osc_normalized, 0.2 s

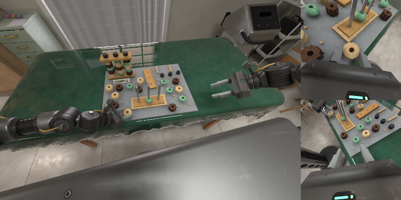R 357 -391 174, 33 69 -65, 90 -43 0, 54. L 411 41 36, 36 -68 -64, -89 -47 0, 44. Camera 118 -17 595, 52 -13 -84, -24 -97 0

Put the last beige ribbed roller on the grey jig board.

[0.000, 0.000, 0.000, 0.000, 0.000, 0.000, 0.01, -0.001, -0.003, -0.019, 0.000, 0.000, 0.000, 0.25]
